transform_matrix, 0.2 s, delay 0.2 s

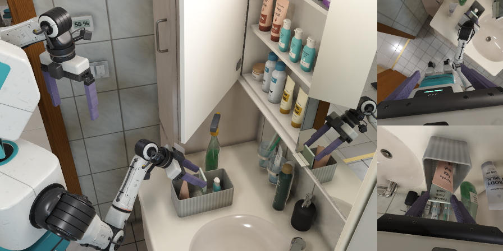R 548 -338 145, 50 -50 -70, 71 71 0, 69. L 299 -58 518, 0 0 -100, 0 -100 0, 128. Camera -334 -760 1170, 69 36 -63, 47 -88 0
right matrix: -0.499 0.705 0.504 0.548 0.496 0.709 -0.502 -0.338 -0.711 -0.001 -0.703 0.145; gripper: 0.069
left matrix: 1.000 0.001 0.000 0.299 0.001 -1.000 -0.001 -0.058 0.000 0.001 -1.000 0.518; gripper: 0.128

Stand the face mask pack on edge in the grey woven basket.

right matrix: -0.499 0.706 0.503 0.547 0.496 0.709 -0.501 -0.338 -0.710 0.000 -0.704 0.124; gripper: 0.061
